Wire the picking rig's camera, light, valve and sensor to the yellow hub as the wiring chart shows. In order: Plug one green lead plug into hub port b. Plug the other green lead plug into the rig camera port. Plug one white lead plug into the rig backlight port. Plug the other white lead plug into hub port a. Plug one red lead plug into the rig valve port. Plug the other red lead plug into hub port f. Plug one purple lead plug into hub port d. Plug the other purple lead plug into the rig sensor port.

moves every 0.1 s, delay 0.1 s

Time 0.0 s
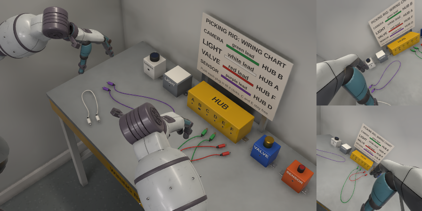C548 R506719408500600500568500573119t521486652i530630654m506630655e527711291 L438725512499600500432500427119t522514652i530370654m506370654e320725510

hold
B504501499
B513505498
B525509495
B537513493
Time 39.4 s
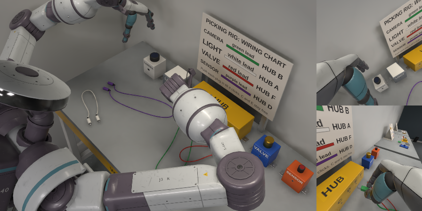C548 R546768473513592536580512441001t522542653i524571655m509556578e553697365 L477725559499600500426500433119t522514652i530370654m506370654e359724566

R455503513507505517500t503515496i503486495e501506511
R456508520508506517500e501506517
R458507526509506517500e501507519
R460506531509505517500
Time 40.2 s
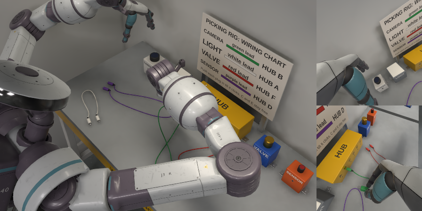C548 R510768493480579558552559439000t522543653i526571655m509556578e554704378 L477725559499600500426500433119t522514652i530370654m506370654e359724566

R466505537512505514500
R466507537513505514500
R467509538513505514500e499526520
R467511539514505514500e498526520
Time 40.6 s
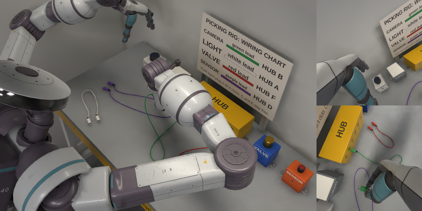C548 R494769509470562572534578447000t522543653i526571655m509556578e553712387 L477725559499600500426500433119t522514652i530370654m506370654e359724566

R468513539514506513500e497529521
R469515538514506513500e496534520
R469517538515505512500e495536520
R471519538515505511500
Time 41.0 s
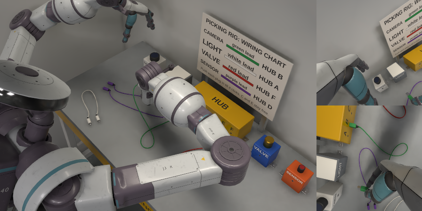C548 R482773524467544583516590459000t522543653i526570655m509556578e552723397 L477725559499600500426500433119t522514652i530370654m506370654e359724566

R473521536514505510500
R477519531513505509500t504514496i501486495
R481518525511504508500
R486514519509503506500e491529509
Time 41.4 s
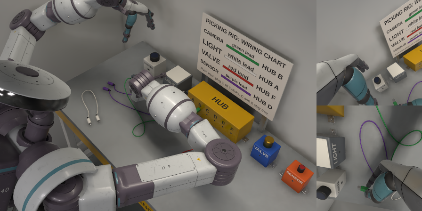C548 R469780542468520593498598479000t522543653i525570655m509556578e548740406 L477725559499600500426500433119t522514652i530370654m506370654e359724566

R489510514507503504500e493521507
R495506508
hold
Rt504512496i502489496
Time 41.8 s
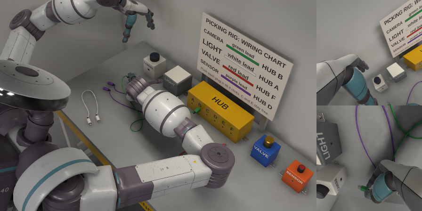C548 R465784548471509595491599488000t522543653i524570655m509556578e545749409 L477725559499600500426500433119t522514652i530370654m506370654e359724566

Rt503508498i501493498
Rt503506498i501495498
Rt502506498
Rt498507498i501492498
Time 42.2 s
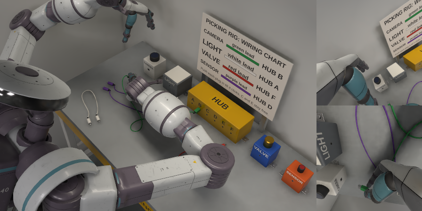C548 R465784549471509595491599488001t524542653i524571655m509556578e545749409 L477725559499600500426500433119t522514652i530370654m506370654e359724566

R499500500
hold
hold
hold
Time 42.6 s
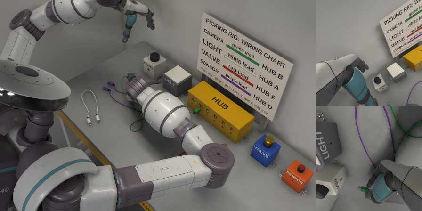C548 R465784549471509595491599488001t521542653i524571655m509556578e545749409 L477725559499600500426500433119t522514652i530370654m506370654e359724566

R508500507
R515501513500499500500
R520505518
R522509520500499501500e499497504
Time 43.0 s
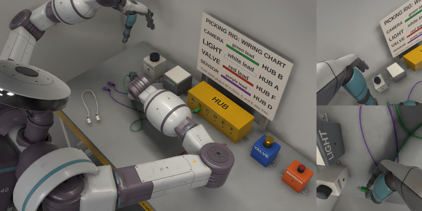C548 R468784551471509595491599488001t520542653i524571655m509556578e545748410 L477725559499600500426500433119t522514652i530370654m506370654e359724566

R520511518501499501500e499499504
R517511514t502509498i502491497
R513510510t502510497i502490496
R510504508t502507499i501493498
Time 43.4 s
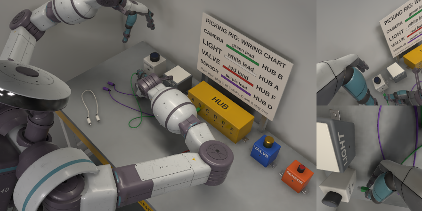C548 R476788559469508595490599489001t521542653i525571655m509556578e545748411 L477725559499600500426500433119t522514652i530370654m506370654e359724566

R505501504t501507498
hold
hold
hold
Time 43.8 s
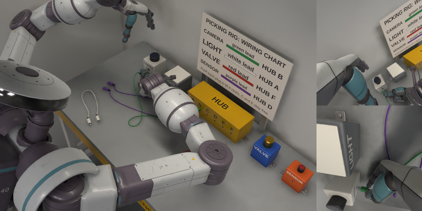C548 R479789561469508595490599489001t521542653i525571655m509556578e544749412 L477725559499600500426500433119t522514652i530370654m506370654e359724566

hold
R500500500499500501500
R501501500498500503500
R502501501498500503500
R503501502
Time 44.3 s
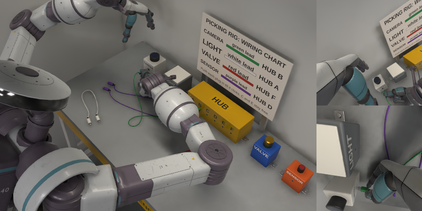C548 R479789561469508595488599487001t520542653i525571655m509556578e544748412 L477725559499600500426500433119t522514652i530370654m506370654e359724566

hold
R502500502
R502500502
R503500502
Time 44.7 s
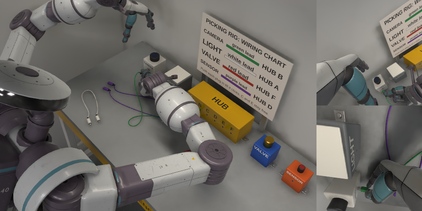C548 R480790562469509595487598487001t520543653i525571655m509556578e544748412 L477725559499600500426500433119t522514652i530370654m506370654e359724566

R503500503t503508498i501491497
R503501504t504509498i502489497
R503501504t504508498i501491497
R504501504t504509498i502490497
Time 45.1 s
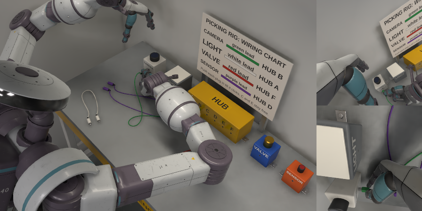C548 R480790562469509595487598487000t520543653i524571655m509556578e544749413 L477725559499600500426500433119t522514652i530370654m506370654e359724566

R503501503t503511497i502488496
R503501503t503513496i502487495
Rt503514496i502485495
R502500503t504515496
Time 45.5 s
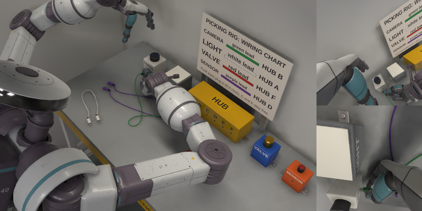C548 R481790563469509595487598487000t520543653i525570655m509556578e544749413 L477725559499600500426500433119t522514652i530370654m506370654e359724566

hold
R500501501i503484494
hold
hold
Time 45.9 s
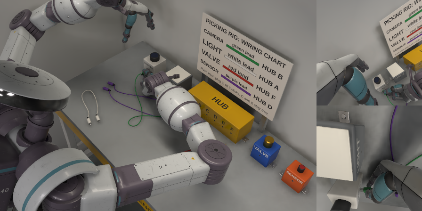C548 R482790563469509595487598487000t520544653i524571655m509556578e544749413 L477725559499600500426500433119t522514652i530370654m506370654e359724566

R501500501
hold
hold
hold
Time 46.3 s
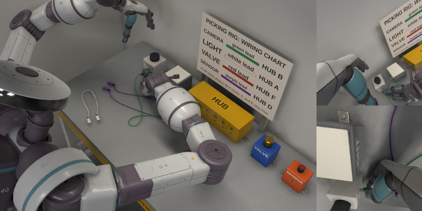C548 R482791563469509595487598487000t520543653i525570655m509556578e544749413 L477725559499600500426500433119t522514652i530370654m506370654e359724566

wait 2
R501501501
R502502501
Rt506515495i502485494
R502500500
R502499500
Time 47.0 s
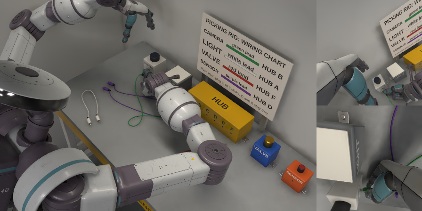C548 R482791563469509595487598487000t519543653i525570655m509556578e544749413 L477725559499600500426500433119t522514652i530370654m506370654e359724566

R501499501
R501499501
R501499502
R501499502
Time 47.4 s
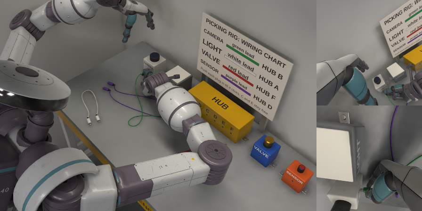C548 R482790563469509595487598487000t520543653i524570655m509556578e544749412 L477725559499600500426500433119t522514652i530370654m506370654e359724566

R500499502
R500500503
R500501503
hold
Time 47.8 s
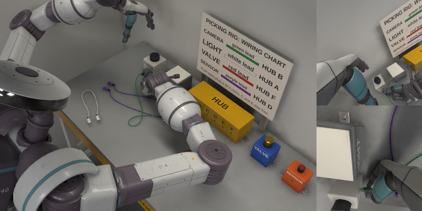C548 R482790563469509595487598487000t520544653i524571655m509556578e544749413 L477725559499600500426500433119t522514652i530370654m506370654e359724566

hold
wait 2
R502500503
R503500503
R503500504
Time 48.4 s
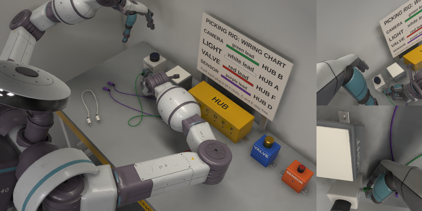C548 R482790563469509595487598487000t520544653i524571655m509556578e544749413 L477725559499600500426500433119t522514652i530370654m506370654e359724566

R503500505
R500501501
hold
hold
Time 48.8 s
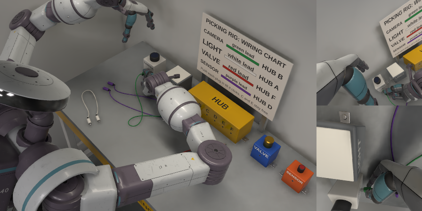C548 R482790563469509595487598487000t520544652i524571655m509556578e544749413 L477725559499600500426500433119t522514652i530370654m506370654e359724566

hold
hold
hold
R500500502
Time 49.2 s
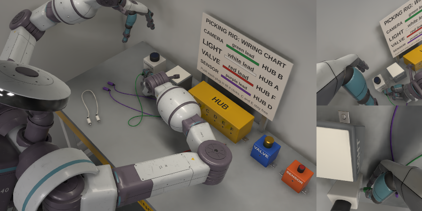C548 R482790563469509595487598487000t520544652i524571655m509556578e544749413 L477725559499600500426500433119t522514652i530370654m506370654e359724566

hold
hold
R501500501
hold
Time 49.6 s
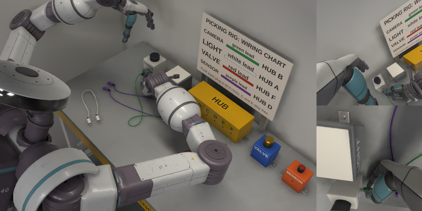C548 R482790563469509595487598487000t520544652i524571655m509556578e544749413 L477725559499600500426500433119t522514652i530370654m506370654e359724566

hold
hold
R501501502
hold
R501502501
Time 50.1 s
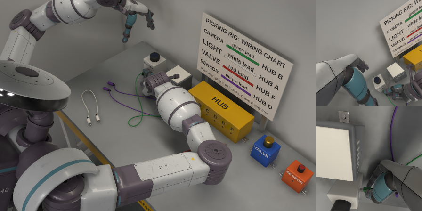C548 R482790563469509595487598487000t520544652i524571655m509556578e544749413 L477725559499600500426500433119t522514652i530370654m506370654e359724566

R502502500
hold
R502500500t507515496i502485495
R502499501
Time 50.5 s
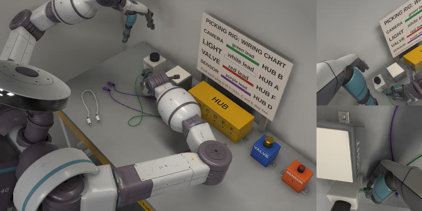C548 R482791563469509595487598487000t520544652i524571655m509556578e544750412 L477725559499600500426500433119t522514652i530370654m506370654e359724566

hold
R501499501
R501499502
hold
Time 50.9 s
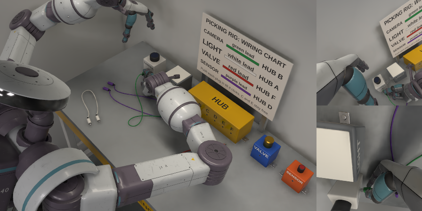C548 R482790563469509595487598487000t520544653i524571655m509556578e544749412 L477725559499600500426500433119t522514652i530370654m506370654e359724566

R500500503
hold
R500501503
R501501502
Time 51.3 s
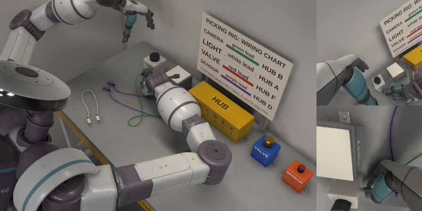C548 R482790563469509595487598487000t520544653i524571655m509556578e544749413 L477725559499600500426500433119t522514652i530370654m506370654e359724566

hold
hold
hold
hold
R502501503
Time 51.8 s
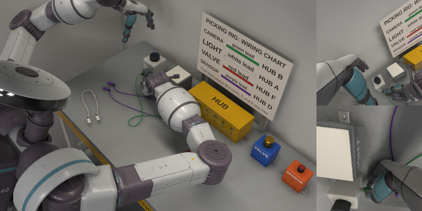C548 R482790563469509595487598487000t520544653i524571655m509556578e544749413 L477725559499600500426500433119t522514652i530370654m506370654e359724566

R503501503
R500501501
hold
hold
